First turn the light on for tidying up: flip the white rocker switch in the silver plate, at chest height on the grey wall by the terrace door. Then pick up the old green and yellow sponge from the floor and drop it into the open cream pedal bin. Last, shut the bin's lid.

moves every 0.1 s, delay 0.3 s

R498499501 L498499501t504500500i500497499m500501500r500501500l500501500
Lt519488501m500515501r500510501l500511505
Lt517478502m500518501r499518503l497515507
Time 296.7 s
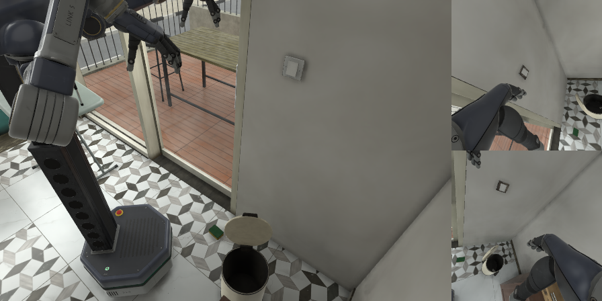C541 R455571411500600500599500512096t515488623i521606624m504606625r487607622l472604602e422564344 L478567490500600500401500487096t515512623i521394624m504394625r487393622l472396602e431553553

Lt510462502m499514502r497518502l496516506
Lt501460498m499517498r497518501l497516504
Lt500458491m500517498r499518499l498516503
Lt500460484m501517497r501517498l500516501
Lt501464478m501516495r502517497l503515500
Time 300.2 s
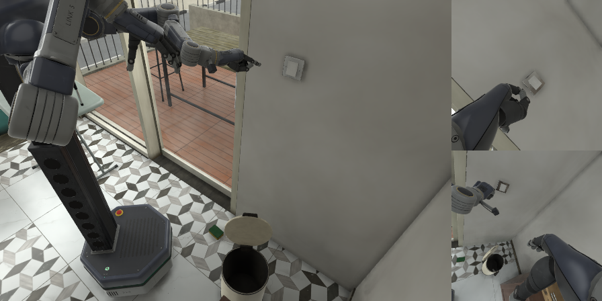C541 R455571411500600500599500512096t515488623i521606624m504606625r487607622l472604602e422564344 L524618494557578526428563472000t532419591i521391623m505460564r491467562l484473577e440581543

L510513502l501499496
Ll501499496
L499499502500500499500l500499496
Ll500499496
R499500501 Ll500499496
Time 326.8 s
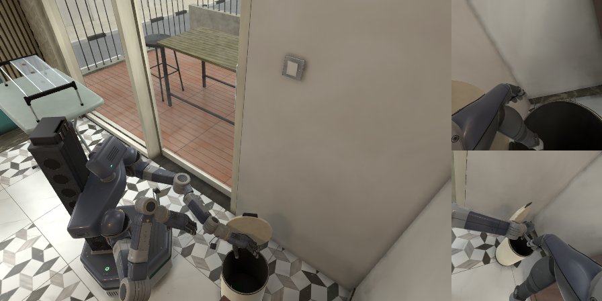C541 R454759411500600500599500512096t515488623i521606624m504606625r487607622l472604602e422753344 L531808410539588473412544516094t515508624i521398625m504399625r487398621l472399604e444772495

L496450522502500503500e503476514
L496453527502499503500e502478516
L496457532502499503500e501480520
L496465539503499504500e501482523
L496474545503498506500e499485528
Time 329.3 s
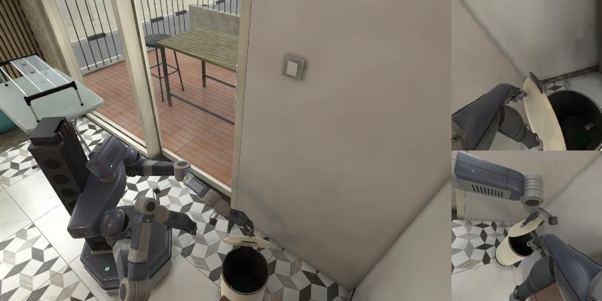C541 R454759411500600500599500512096t515488623i521606624m504606625r487607622l472604602e422753344 L521786420514598488403516520094t515508624i521399626m504399625r487398621l472399604e444757493

hold
hold
hold
hold
hold
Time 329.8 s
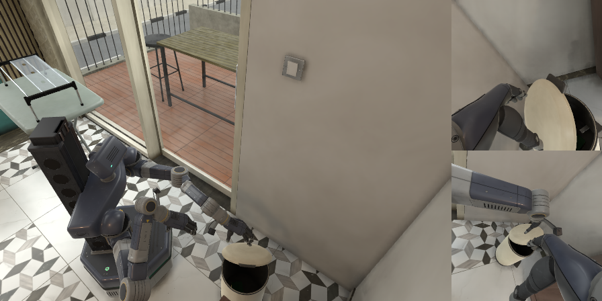C541 R454759411500600500599500512096t515488623i521606624m504606625r487607622l472604602e422753345 L520788414514598488403517520094t515508624i522399626m504399625r487398621l472399604e442758488

hold
L500491509
L501482518e504491517
L502475525e505487521
L501473527501501500500
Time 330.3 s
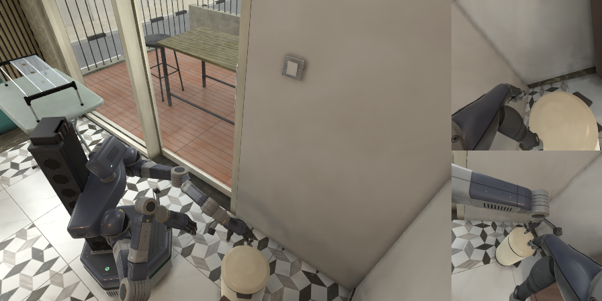C541 R454759411500600500599500512096t515488623i521606624m504606625r487607622l472604602e422753344 L520788414514598488403517520094t515508624i522399626m504399625r487398621l472399604e443757490

L501475525
L501480520
L501489511
L500496504
hold
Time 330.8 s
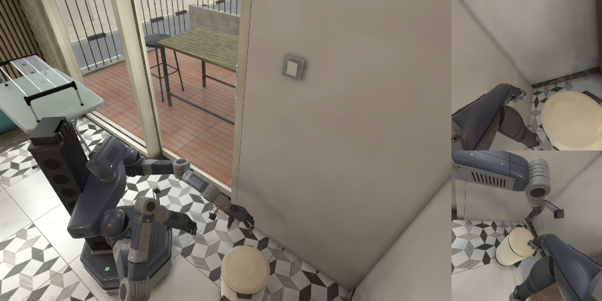C541 R454759411500600500599500512096t515488623i521606624m504606625r487607622l472604602e422753344 L521775427515598488404517521094t515508624i522399626m504399625r487398621l472399604e445752501

hold
hold
hold
hold
hold
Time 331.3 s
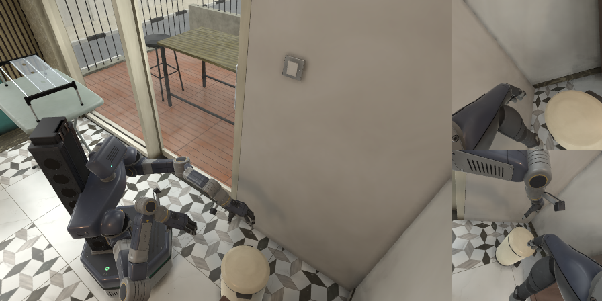C541 R454759411500600500599500512096t515488623i521606624m504606625r487607622l472604602e422753344 L522773429514598489404516521094t515508624i522399626m504399625r487398621l472399604e445751501

hold
hold
hold
hold
hold
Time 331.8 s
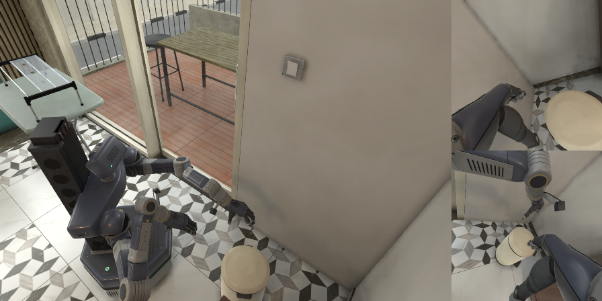C541 R454759411500600500599500512096t515488623i521606624m504606625r487607622l472604602e422753344 L522773429514598489404516521094t515508624i522399626m504399625r487398621l472399604e445751501

done
